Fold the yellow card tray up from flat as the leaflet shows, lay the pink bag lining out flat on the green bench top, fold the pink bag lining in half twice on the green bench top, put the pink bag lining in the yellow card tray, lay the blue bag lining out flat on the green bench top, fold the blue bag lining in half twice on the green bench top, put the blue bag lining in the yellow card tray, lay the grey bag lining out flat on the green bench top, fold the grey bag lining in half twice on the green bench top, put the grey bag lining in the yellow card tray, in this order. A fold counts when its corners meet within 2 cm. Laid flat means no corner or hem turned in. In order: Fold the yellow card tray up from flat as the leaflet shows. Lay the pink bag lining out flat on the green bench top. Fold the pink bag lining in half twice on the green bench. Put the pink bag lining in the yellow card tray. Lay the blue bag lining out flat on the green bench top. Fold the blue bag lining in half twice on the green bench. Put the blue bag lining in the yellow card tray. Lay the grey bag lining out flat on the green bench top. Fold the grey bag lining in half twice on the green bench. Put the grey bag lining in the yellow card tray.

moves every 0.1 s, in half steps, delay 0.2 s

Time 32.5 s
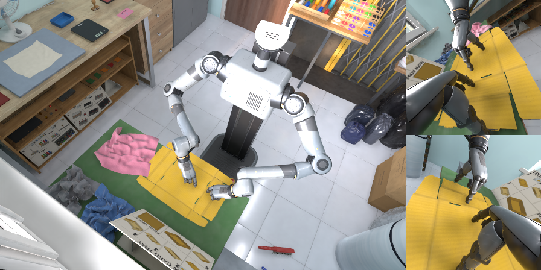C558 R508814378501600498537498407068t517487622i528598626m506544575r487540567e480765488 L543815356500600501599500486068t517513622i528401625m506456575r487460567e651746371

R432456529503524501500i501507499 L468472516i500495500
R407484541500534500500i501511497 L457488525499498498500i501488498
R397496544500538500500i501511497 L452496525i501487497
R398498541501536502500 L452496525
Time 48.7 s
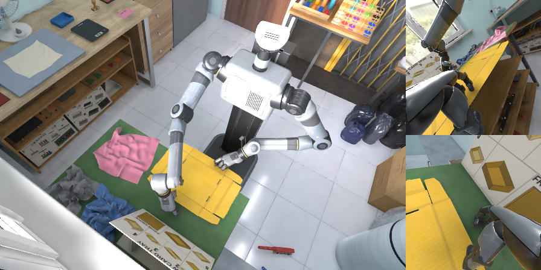C558 R491815344524590537504537407028t517516608i527576609m506544574r487540567e495747435 L552822401472595488588531536028t517484609i527424608m506456575r487459567e674765416

R521506534
R524502540 L501508502
R519502535
R511502522 Li500499502
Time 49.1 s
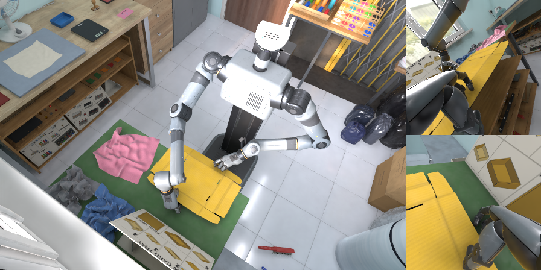C558 R495816350524590537504537407028t517516607i527576609m506544574r487540567e491753443 L552823401471595488588532536028t517484608i527423608m506456575r487460567e674765417

Rm500500501
Li500498503
R504504503 Li500497503
Rm500499502 L500494496501500497500t500504504i501492507
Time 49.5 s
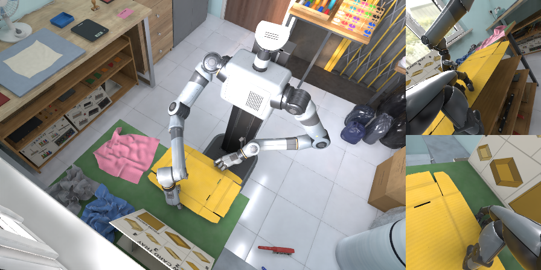C558 R496815352524590536503537407028t517516608i527577609m506544574r487540567e490755447 L552823401471595488588532536027t517484608i527425608m506456575r487460567e674765417

L496458491502502495500t500509511i501484514
L489436481501510493500t499513514i501481516
Rm500500501 L479450466501520488500t499517511i501484510
L473472453501526484500t500517505i501488503
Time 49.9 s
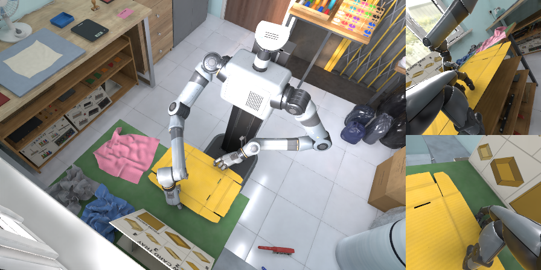C558 R496816353524590537503537407028t517516608i527577609m506543575r487540567e490756447 L551816399473596490590529533043t517492618i528409622m506456575r487460567e674762409

R500502500500500500500 L468482449503528483500t501515500i501491499
Rm500501501 L467482447503530483500t500509498
L468484449503530483500
L470486448501530484500t499501500
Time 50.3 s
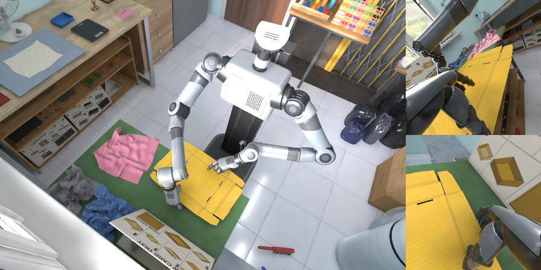C558 R496816353524590537503537407028t517516608i527577609m506543575r487540567e490756447 L545811389483598495597518514070t518512622i529395624m506456575r487460567e665752384

L470486448501530484500
L468486449503530483500
Rm500501500 L467486451503528483500
L472498456501526484500e430438452
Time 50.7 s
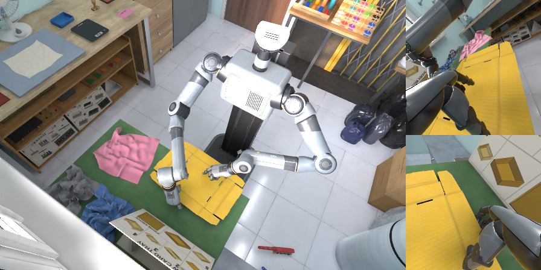C558 R496816353524590536503537407028t517516608i527577609m506544575r487540567e490756447 L539809378494600499600506492072t517514621i529395624m506456575r487460567e652737367

L482526471501518488500
L489546483502510495500
Rm500500501 L497550495
R505496502498496501500 L501536497
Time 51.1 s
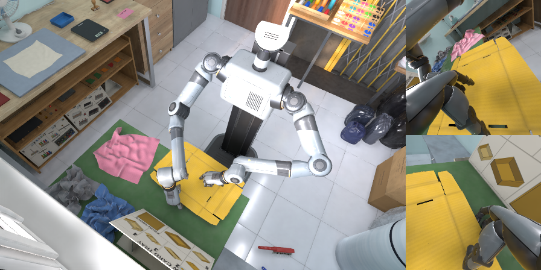C558 R496816353524590536503537407028t517516608i527577609m506544575r487540567e490756447 L535813371502600500597498478072t517514622i529395624m506456575r487460567e640731360

R514486502489486501500 L504528500
R518480500484480499500 L504526500499498494500
R515482499 Lt500498501
R512490497495494498500i500495498
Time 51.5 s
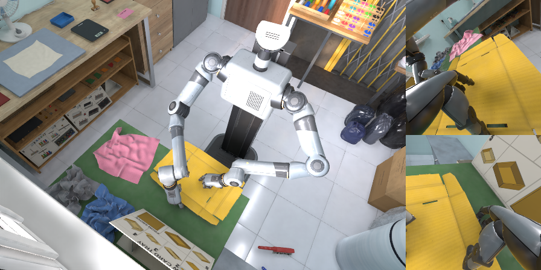C558 R497814353521592533510531406030t517516608i527580610m506544575r487540567e489757450 L534815371500600500597500477072t517515621i529396624m506456575r487460567e640732361

Li500498499
Ri500494497m500500501
R508492498t500494506i500499504 L504524500t500497501
R506484504498494496500t499490512i500506513
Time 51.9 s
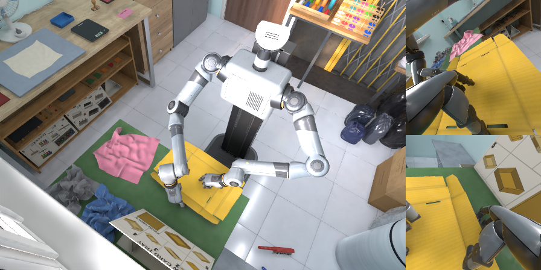C558 R497814353520593532511530405029t517516608i527580610m506544574r487540567e488757450 L534815371499600500597501477072t517515621i529396624m506456575r487460567e640732361

R504478507498492496500t499484515i500510516 Lt500496502i500497499
R500476509496490497500t500487510i501510511 Li501496499
R499478512498490496500i500502505 Lt501495502
R496480515498492496500i500495502
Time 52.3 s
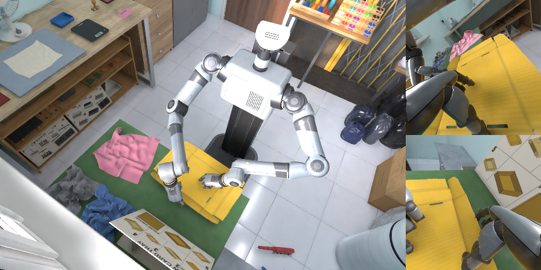C558 R497810355520593531514529405053t516501623i528596625m506544575r487540567e487757452 L534815371500600500597500477072t517514621i529395624m506456575r487460567e640732361

R496480515495488498500t500498500
R501484520487482502500i499490502
R503486525479476503500e478510546
R508492530476472505500i499492501
